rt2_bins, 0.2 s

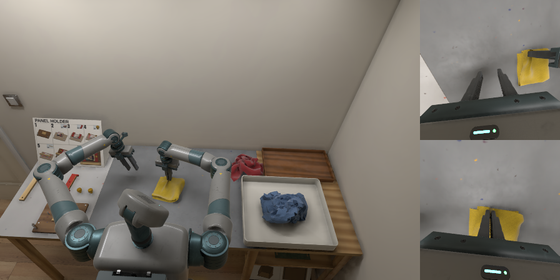R 649 45 18, 1 0 -100, -20 -98 0, 4. L 655 258 92, 0 -26 -97, -13 -96 26, 44. Base. Camera -354 -232 1349, 71 2 -70, 5 -100 2

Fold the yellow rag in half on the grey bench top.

0 123 125 139 132 118 128 255 128 128 128 128 128 128 167 128 128 128
